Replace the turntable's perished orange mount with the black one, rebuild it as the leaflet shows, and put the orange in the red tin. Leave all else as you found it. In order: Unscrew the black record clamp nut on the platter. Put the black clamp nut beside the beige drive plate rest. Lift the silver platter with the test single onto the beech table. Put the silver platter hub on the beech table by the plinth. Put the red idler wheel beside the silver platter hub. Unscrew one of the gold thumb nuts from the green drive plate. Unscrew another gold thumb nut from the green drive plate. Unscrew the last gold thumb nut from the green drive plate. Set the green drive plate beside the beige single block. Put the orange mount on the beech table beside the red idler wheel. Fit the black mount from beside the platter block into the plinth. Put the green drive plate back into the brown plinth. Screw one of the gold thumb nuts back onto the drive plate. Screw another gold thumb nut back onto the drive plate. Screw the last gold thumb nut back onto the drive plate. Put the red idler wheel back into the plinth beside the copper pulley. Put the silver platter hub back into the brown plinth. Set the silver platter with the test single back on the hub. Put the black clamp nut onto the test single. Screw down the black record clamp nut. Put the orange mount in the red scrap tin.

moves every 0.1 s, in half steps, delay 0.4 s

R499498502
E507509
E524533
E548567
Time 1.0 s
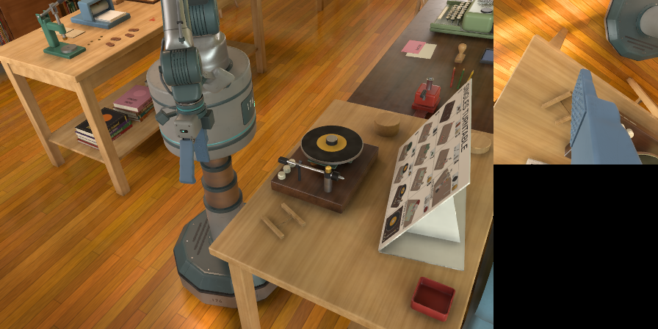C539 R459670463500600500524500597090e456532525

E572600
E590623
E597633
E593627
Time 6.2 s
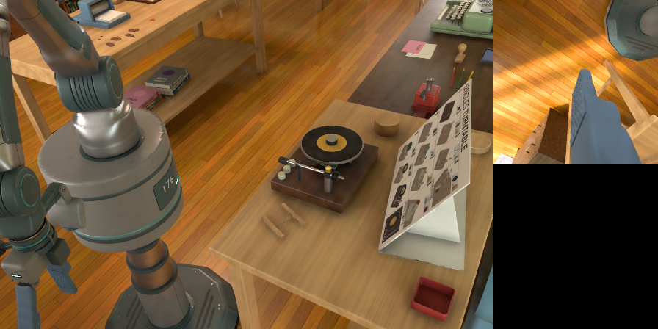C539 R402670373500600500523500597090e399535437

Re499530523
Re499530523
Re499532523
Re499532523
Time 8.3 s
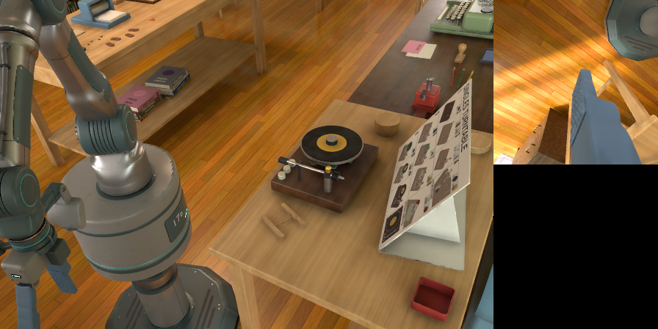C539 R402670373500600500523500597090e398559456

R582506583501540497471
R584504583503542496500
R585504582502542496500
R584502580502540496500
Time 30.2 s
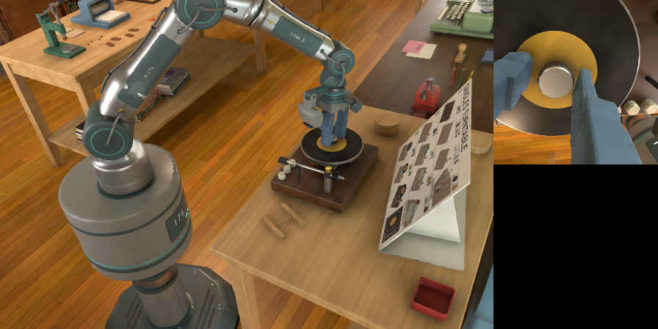C539 R541698507490599493418488444043e467583499

R510498518500620500500
R513498515502620499500
R514498509501620499500
R517496504501620498500
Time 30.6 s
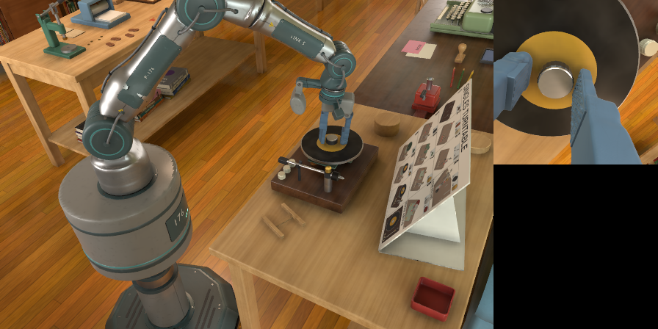C539 R540698511488599503405488529043e468583498

R519496501501618498500
R519496497500618498503
R518498493500620500500
R516498489500612500494
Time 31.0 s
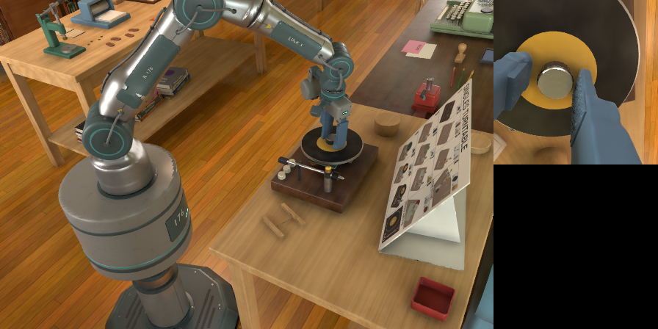C539 R543698515495599511464488592043e467582497

R507498492501570497500
R498496494500526497481
R494496494
R496496496500492500500
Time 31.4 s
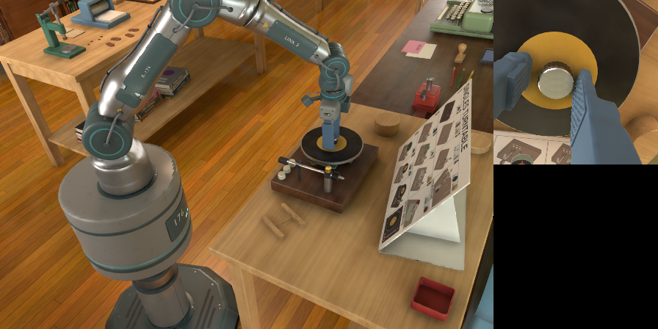C539 R548698514505599510549488587043e465581497

R492496500500452500500
R486496503500408500500
R483498504500386500490
R480498501498380501500
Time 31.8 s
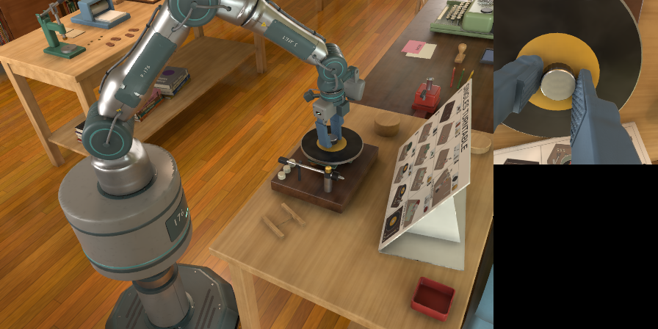C539 R549698513509599508573488567033e464580497

R480498497500378500500
R482498493500378500500
R483498491500378500500
R486498488500378500500
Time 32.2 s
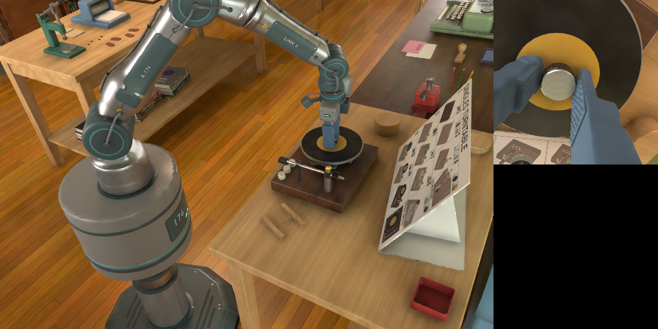C539 R546698514504599512527488595032e465581497

R489498485500378500500
R491498484500378500500
R495498482500378500500
R499498482498380501500
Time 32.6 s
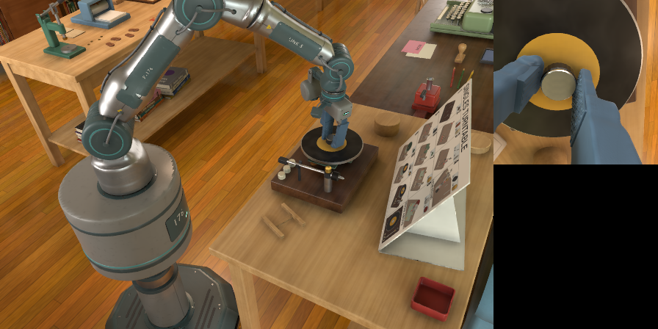C539 R542698513492599509434488574032e468583497

R503498482498380500500
R504498485500378500500
R508498486501378498500
R511498488500378500500
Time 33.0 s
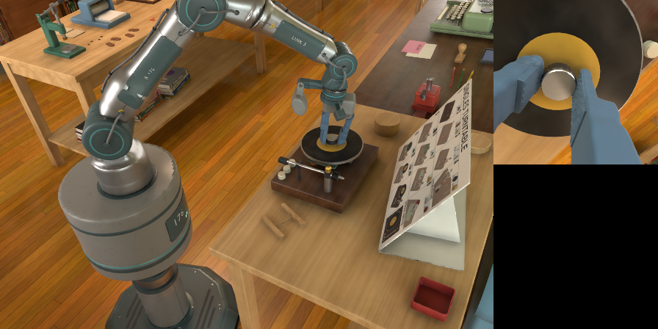C539 R541698510488599501401488506032e468584498

R512496492499378499500
R513494495500388500500
R508490498500430500500
R500488500500474500500
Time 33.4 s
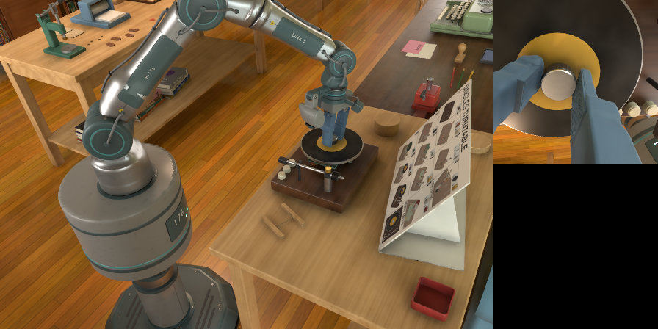C539 R542698507492599491433488427032e468583499

hold
hold
hold
R498488500
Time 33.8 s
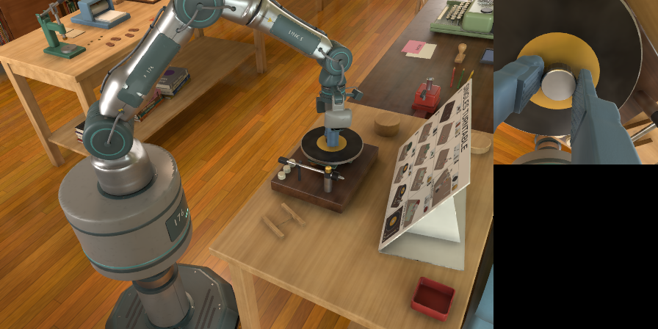C539 R546697506500599488502488401032e466582500

R494478496500502500500
R474468481500520498500
R451466465500542498500
R426476448502564500500
R411494437500578502500
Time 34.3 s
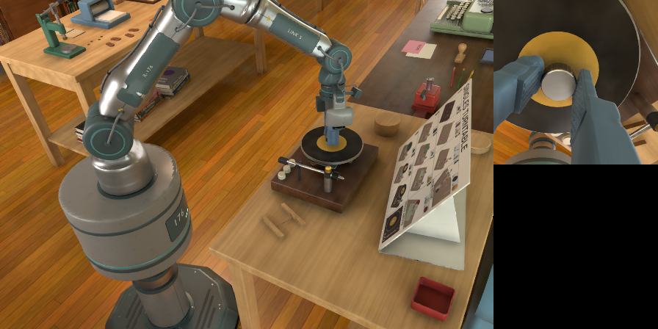C539 R546696506500599487502487401032e466581500

R405504430501584502500
R404504431501586502500
R403504431499588503500
R404506430500586503500
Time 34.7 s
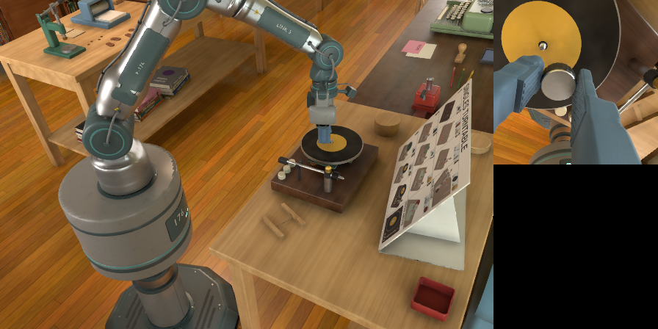C539 R534691498497599489467488406032e456573494

R407516431499584502500
R409526433499582502500
R412542438499580502500
R416552440500576502500
